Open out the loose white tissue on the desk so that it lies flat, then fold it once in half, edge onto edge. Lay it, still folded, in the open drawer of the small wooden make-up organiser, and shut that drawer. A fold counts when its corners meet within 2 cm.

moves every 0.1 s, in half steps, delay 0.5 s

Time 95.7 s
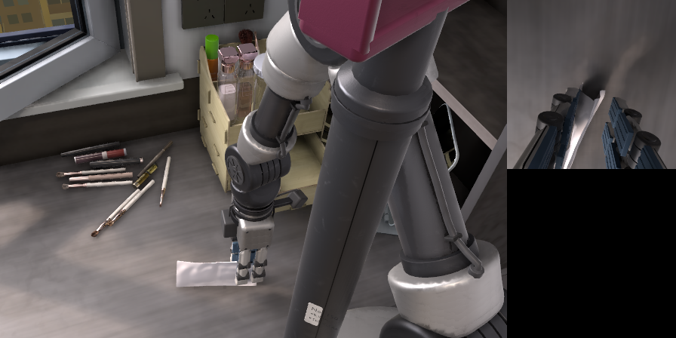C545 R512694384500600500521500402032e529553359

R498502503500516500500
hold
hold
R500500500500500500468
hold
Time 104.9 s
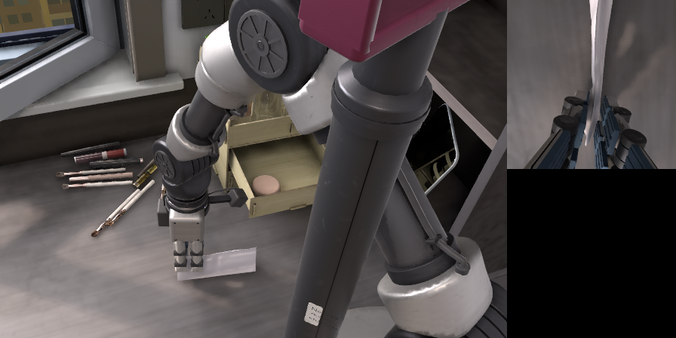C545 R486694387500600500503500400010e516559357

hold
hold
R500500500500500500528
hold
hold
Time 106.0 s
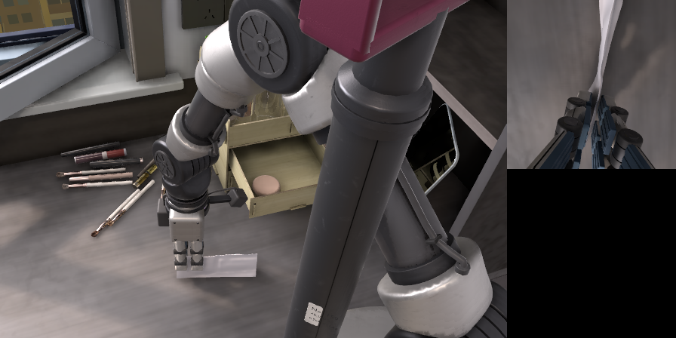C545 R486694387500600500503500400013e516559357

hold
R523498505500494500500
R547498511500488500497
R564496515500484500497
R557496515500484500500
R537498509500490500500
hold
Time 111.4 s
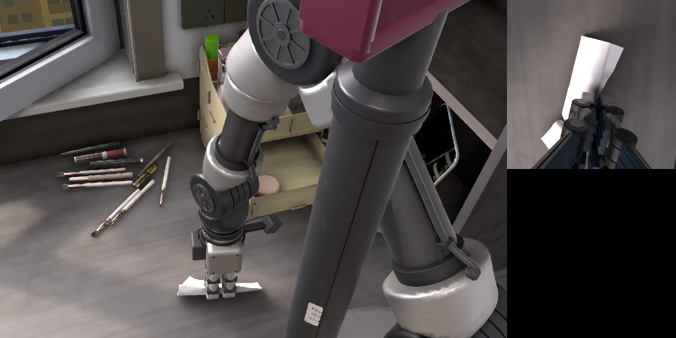C545 R500695374500600500514500401002e520554354

R491474558
R490490572
R490498575
R493502560
R495508535
R499516509
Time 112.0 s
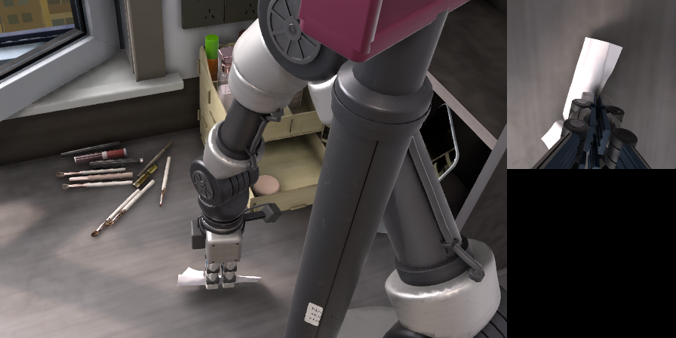C545 R500692378500600500514500401002e522552353

R501520491
R502520485
R502520482
R502518482
R501514484
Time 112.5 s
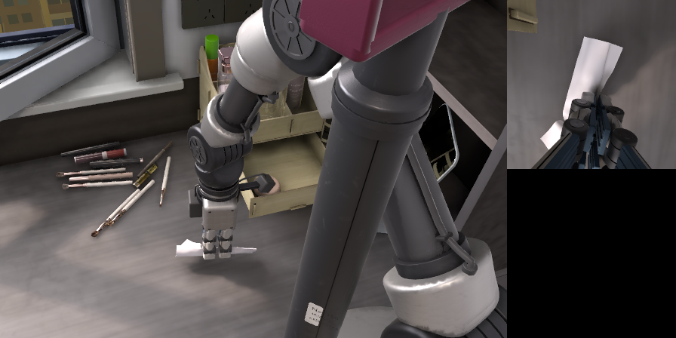C545 R498692392500600499514499401002e523556360

R502510485500500500520
hold
R501502498
hold
hold
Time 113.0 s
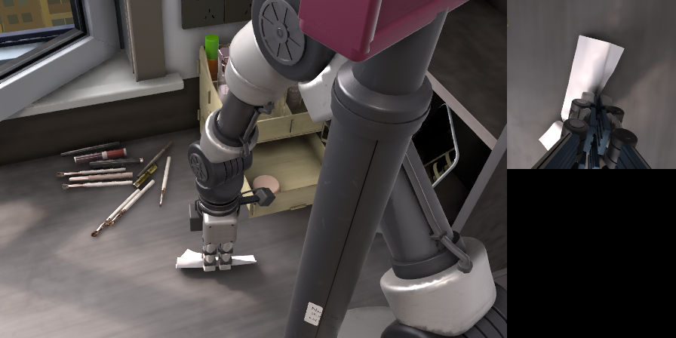C545 R498697388500600500514500401002e521558361

hold
R501500498500500500513
R500494493
R501486487500500500521
R499470487
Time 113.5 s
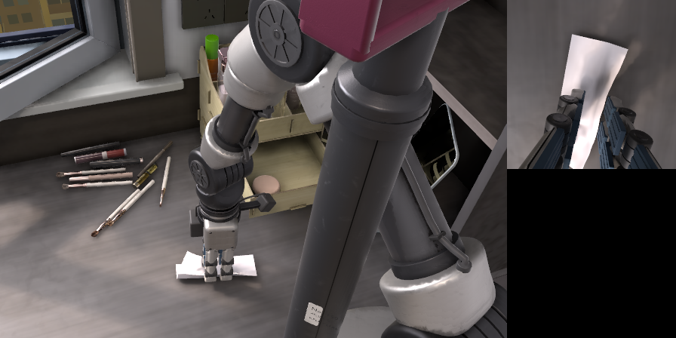C545 R499698387500600500514500401022e520559361

R498458492500496500500
R496466500500484500500
R496482500500468500500
R496496502500460500500
R497498501500458500500
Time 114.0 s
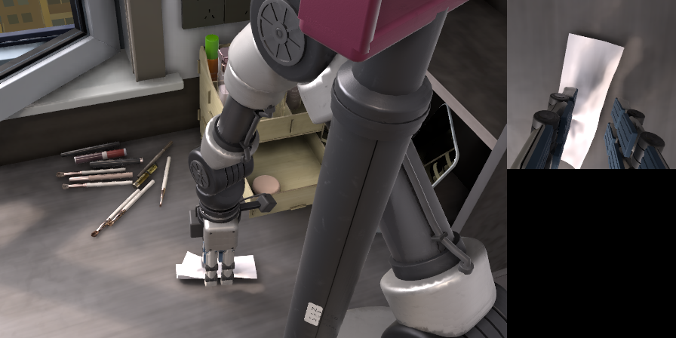C545 R499696385500600500514500401041e521558359

R497496501500458500500
R497496501500460500503
R494496501500460500503
R496498502500458500500
R494498501500458500500
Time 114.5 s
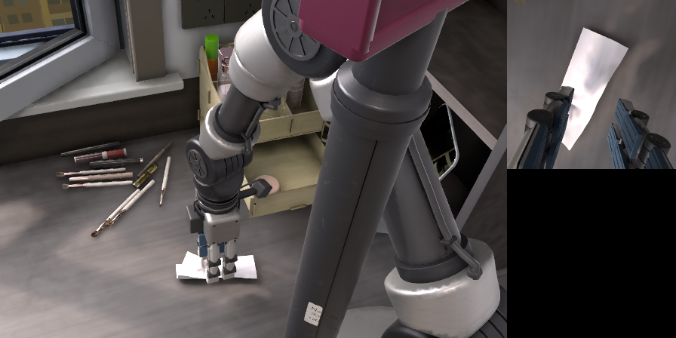C545 R498690385500600500535500406044e523553355

R497498501500460500500
R496496500500460500500
R494496501500458500500
R494498501500458500500
R496498502500458500500
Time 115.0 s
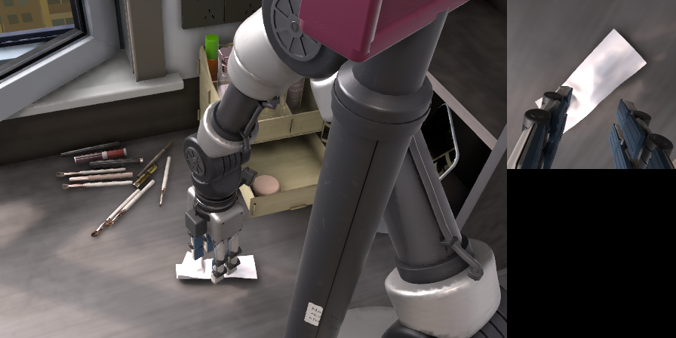C545 R497689385500600500565500424047e523553355

R497498501500460500500
R494496501500460500503
R494498501500460500500
R494498501500458500500
R494498501500458500500
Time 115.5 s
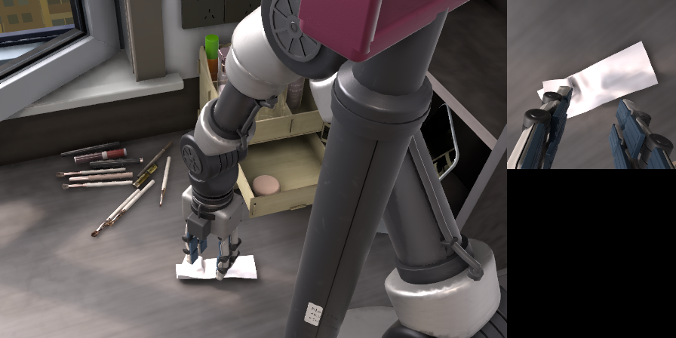C545 R496689385500600500588500452047e523553355

R494496501500458500500
R494496501500460500500
R497498501500462500500
R497498501500476500500
R500500500500490500500
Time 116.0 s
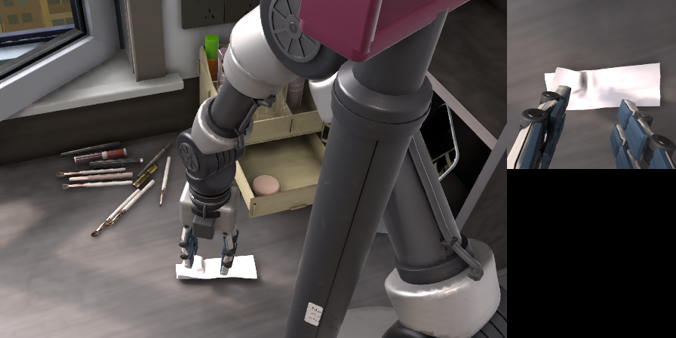C545 R495688385500600500599500486050e523553355

R500500500
hold
hold
R497512505500500500489
R492524512500500500477
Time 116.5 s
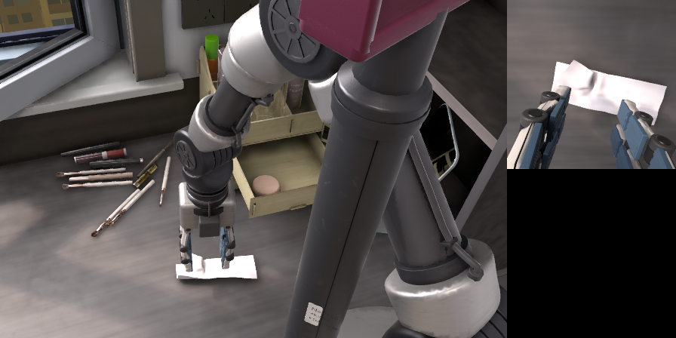C545 R494687386500600500599500514050e522553354

R490534515
R493534515500500500480
R497536508
R498538503
R498532499
R500526493
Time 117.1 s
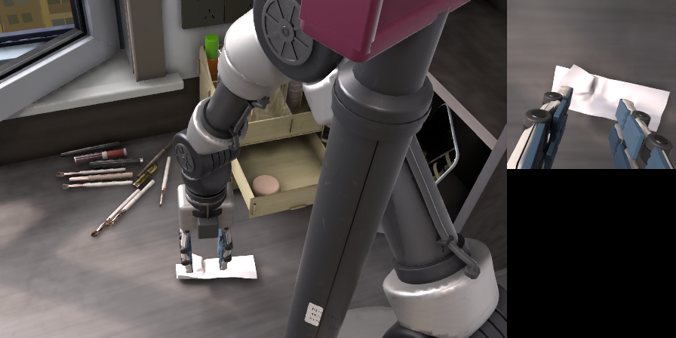C545 R493691387500600500599500514043e521555356

R502520489
R503518488
R500510493
R499504497500500500508
R497502498
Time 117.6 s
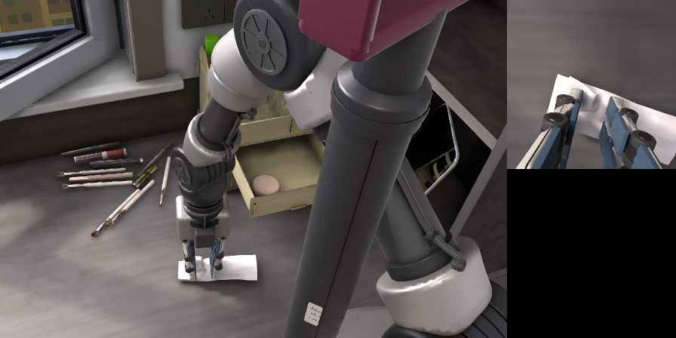C545 R492699388500600500599500514026e517561361

R493502500500500500516
R489502498
R489502498500500500514
R489502498
R491502499500500500509
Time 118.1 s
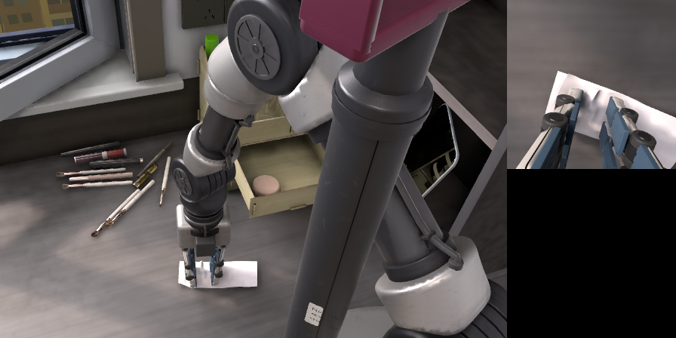C545 R492702386500600500599500514027e515563361

R493502500
R494502498
hold
R498498499
R500484500
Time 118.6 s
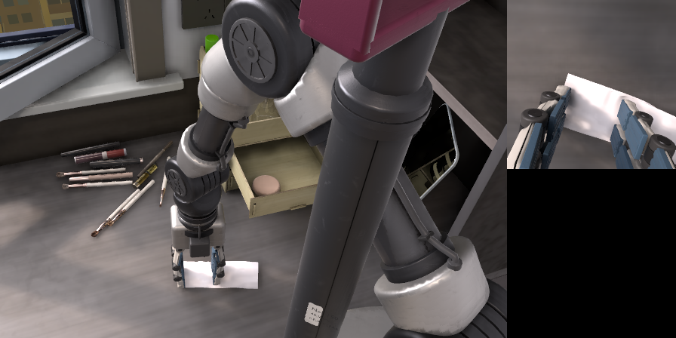C545 R490702386500600500599500514051e514563361

R504466500500500500510
R516454501
R528450501500500500521
R538454500
R538458500
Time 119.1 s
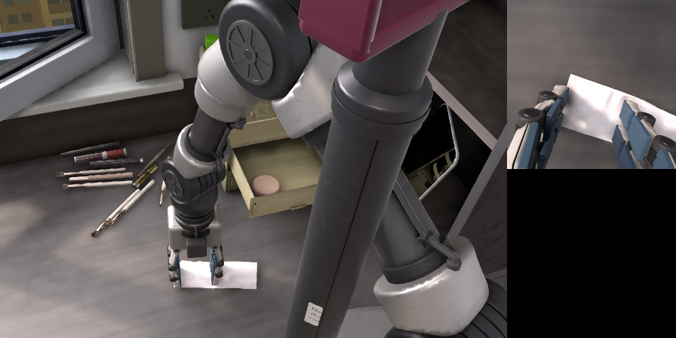C545 R489702386500600500599500515054e514563360

R523474501
R509490501
hold
hold
hold
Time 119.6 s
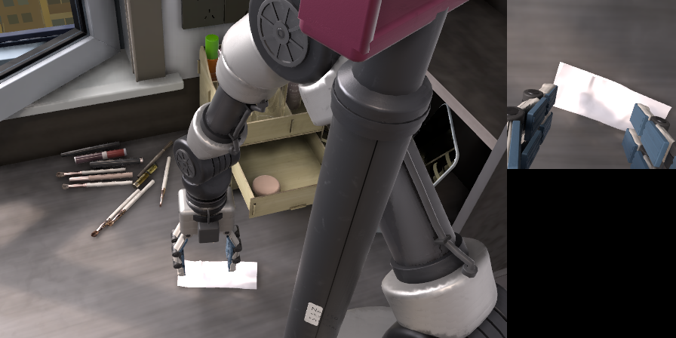C545 R495691386500600500599500515076e520556356

R504508500500504500488
R511514502500508500476
R516520501500510500500
R513518501500510500469
R512520500500510500500
R513518501500512500473
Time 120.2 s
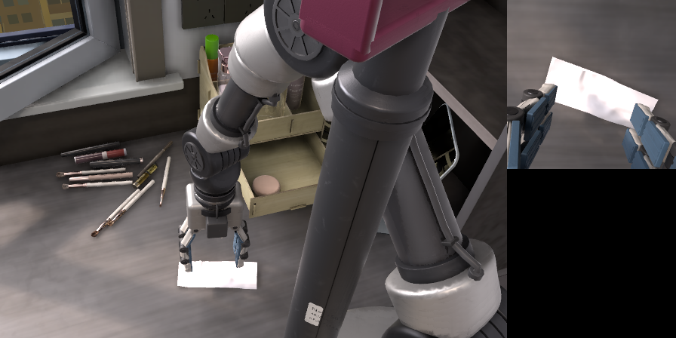C545 R497688386500600500599500514076e523553355

R513520501500512500500
R513520501500510500487
R509522501500506500500
R506526502500504500500
R503530499
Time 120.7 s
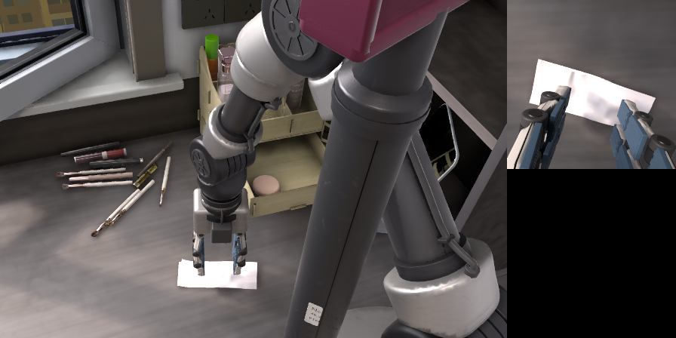C545 R499693386500600500600500507046e523555358

R500530500
R500518500
hold
R500504500500500500490
hold
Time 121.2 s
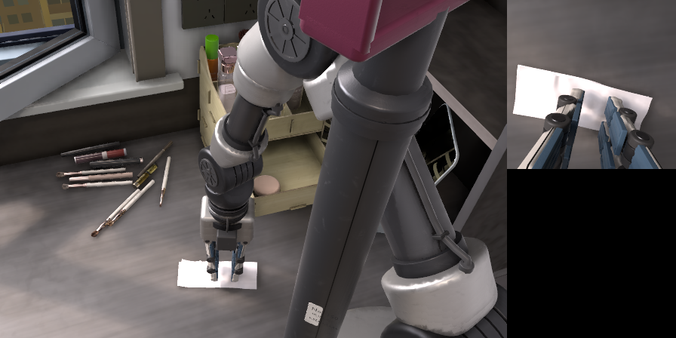C545 R502698387500600500600500500024e522558361

hold
hold
R500502500500500500497
hold
R500502500500500500495
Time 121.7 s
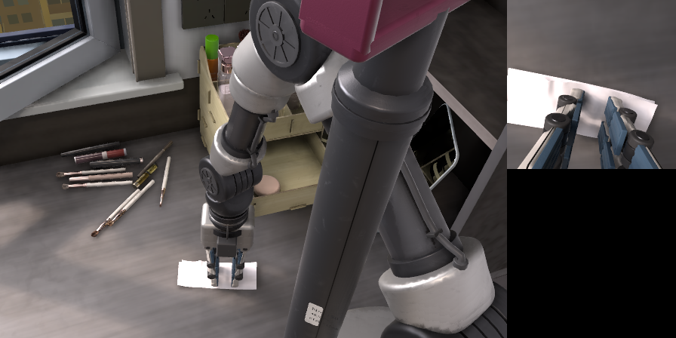C545 R502702387500600500600500499024e521561363

R500502500500500500495
R500504500
hold
hold
hold
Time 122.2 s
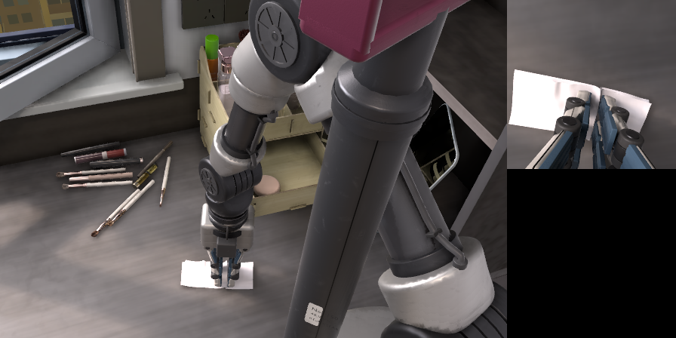C545 R502702387500600500600500499011e520561363

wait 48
R500478500
R502452501
R505424503500498500500
R513410506500494500500
R518398509500490500500
R522388514500488500500
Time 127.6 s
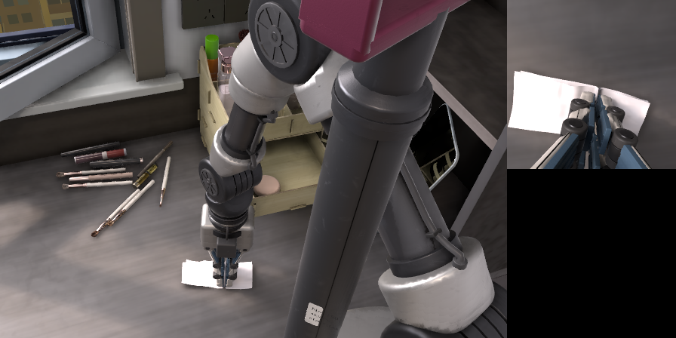C545 R502702387500600500600500499003e520561364

R525386521500488500500
R528392534498488499500
R534408555498482499500
R540424575498478499500
R546444591501476498500
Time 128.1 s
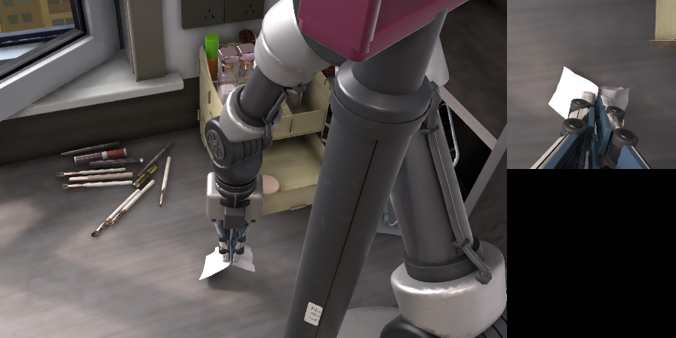C545 R505682388500600500600500504003e529549354

R550460601501476498500
R555480604501480498500
R558498603500488500500
R561512601500492500500
R560518595501494498500
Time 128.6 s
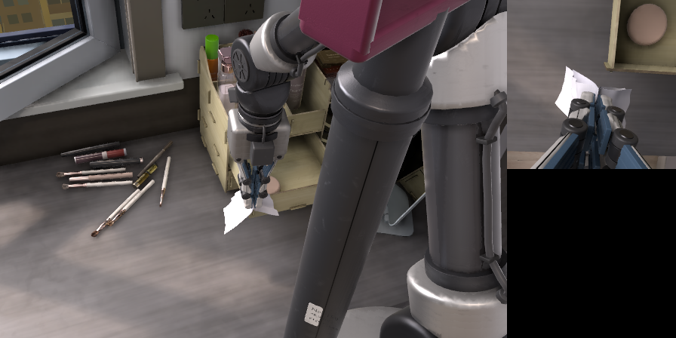C545 R513658400499600500598501518003e542540345

R551520580501494498500
R538516562503496499500
R521508535
hold
hold
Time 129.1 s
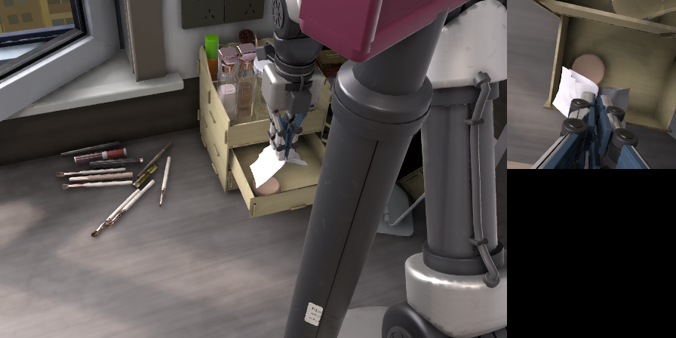C545 R527656424499600499595501530003e546546357

R500502500
hold
hold
hold
hold
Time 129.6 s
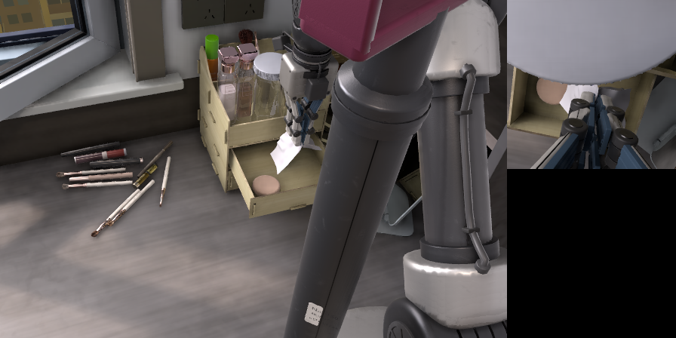C545 R533658435500600500595500533003e549552366

hold
hold
hold
hold
hold
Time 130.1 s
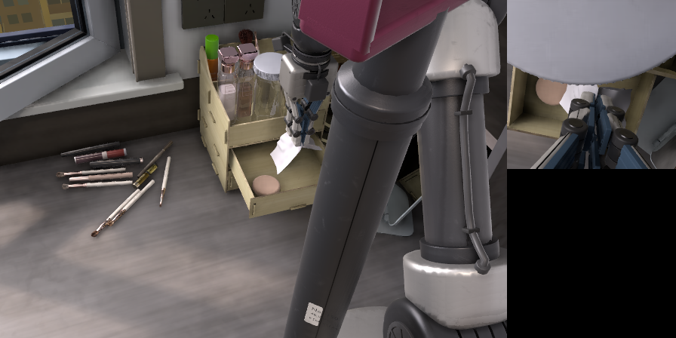C545 R533658435500600500595500533003e549552366

hold
hold
hold
hold
hold
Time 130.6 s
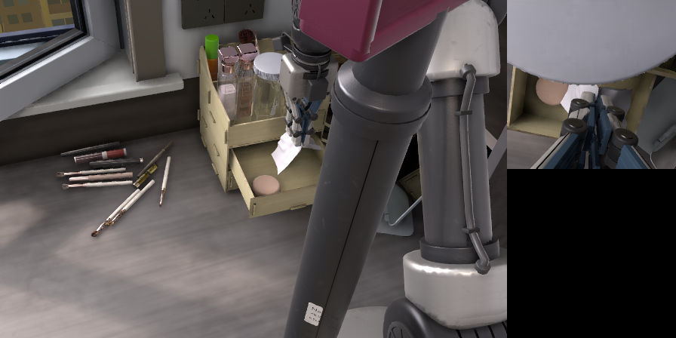C545 R533658435500600500595500533003e549552366

hold
hold
hold
hold
hold
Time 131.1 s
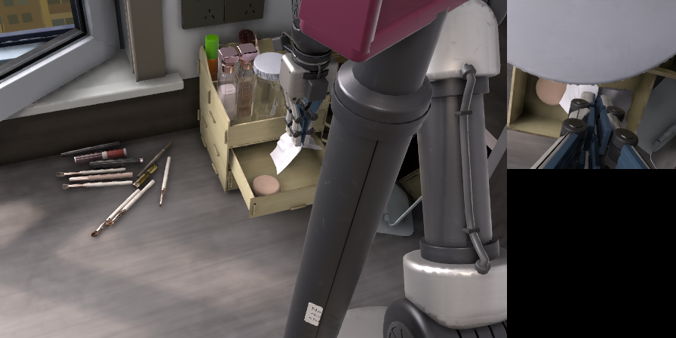C545 R533658435500600500595500533003e549552366

hold
hold
hold
hold
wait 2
R484506495
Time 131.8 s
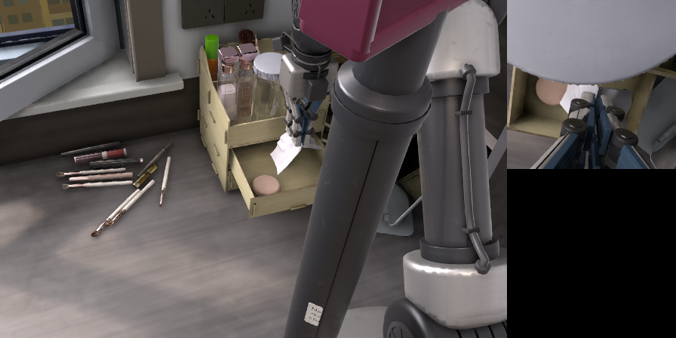C545 R533658435500600500595500533003e549552366

R471512489
R459520486
R458524485
R463528488
R471528489
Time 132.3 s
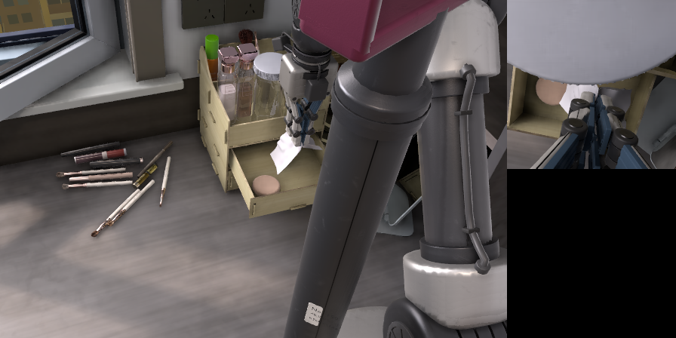C545 R533658435500600500595500533003e549552366

R487522494
R500514500
R513510506
R522512510
R530520509
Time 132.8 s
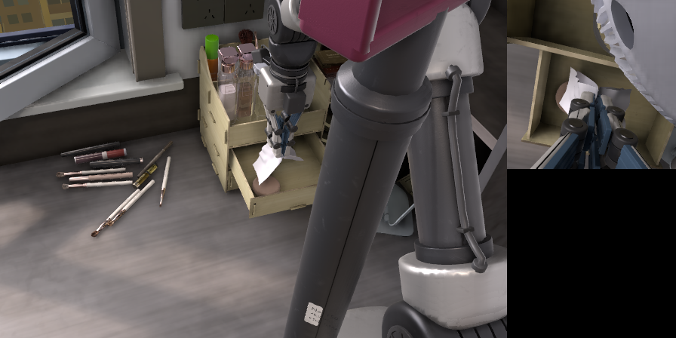C545 R524664432500600500595500533003e544553367

R533526512
R533532512
R529538511
R522540507
R514540504
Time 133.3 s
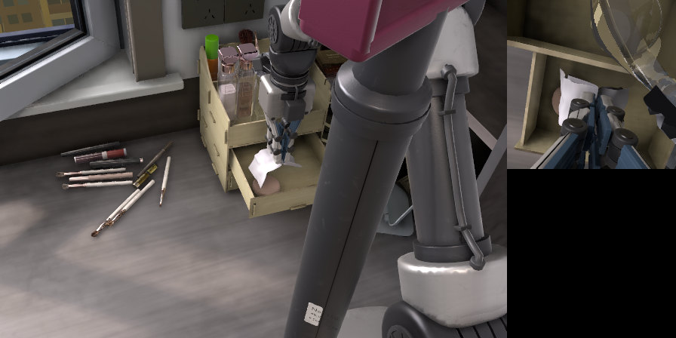C545 R526668433500600500595500533003e544555369

R510538504
R506536502
R504530500
R500522500
R500514500
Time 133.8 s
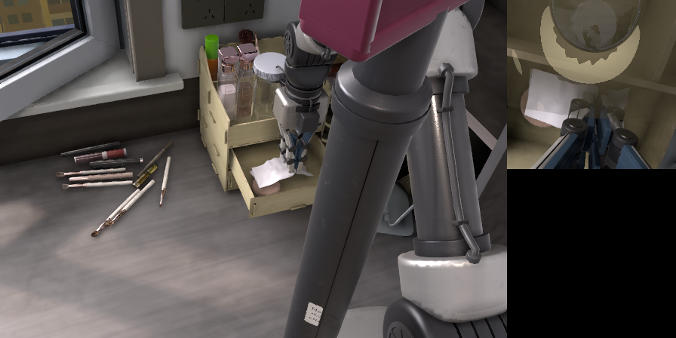C545 R533676435500600500595500533003e547559373

R500510500
hold
hold
R500504500
hold
